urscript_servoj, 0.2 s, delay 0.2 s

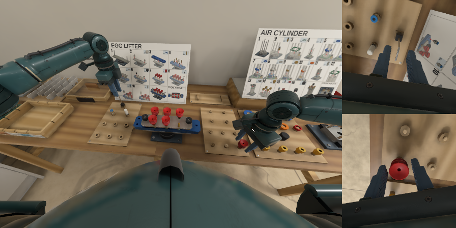R joints 109 74 -124 133 84 -76 131, 316 -287 37, -1 0 -100, 95 30 -1, 43. L joints 87 40 -83 75 86 -95 -60, 557 261 107, 0 0 -100, 100 -7 0, 29. Torso joints 315. Base. Head 0 49. Camera 108 0 452, 66 0 -75, 0 -100 0
servoj([1.9021, 1.2926, -2.1598, 2.3213, 1.4605, -1.3193, 2.2842]) # right
rq_move(155) # right
servoj([1.5189, 0.7053, -1.4418, 1.3171, 1.5052, -1.6495, -1.0388]) # left
rq_move(189) # left
set_torso([0.315])
set_base([0.000, 0.000, 0.0000])
set_head([-0.0022, 0.8504])

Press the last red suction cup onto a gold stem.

servoj([1.8902, 1.2908, -2.1651, 2.3190, 1.4458, -1.3071, 2.2871]) # right
rq_move(213) # right
servoj([1.5179, 0.7050, -1.4421, 1.3167, 1.5051, -1.6492, -1.0390]) # left
